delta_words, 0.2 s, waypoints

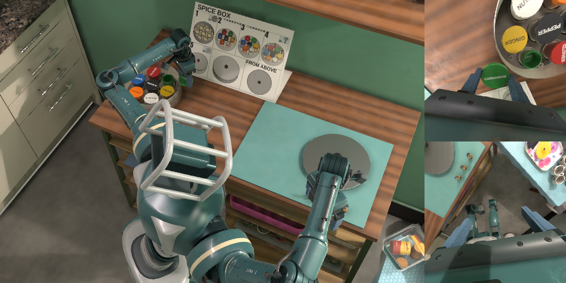R 248 1216 634, 0 100 0, 43 0 -90, 110. L -166 1440 1335, 0 100 0, -50 1 86, 57. Base. Camera 2348, -3 81 58, 100 4 0

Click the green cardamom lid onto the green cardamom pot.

R right 0 L left 40 down 1 away 29 tipaway 0 close 10
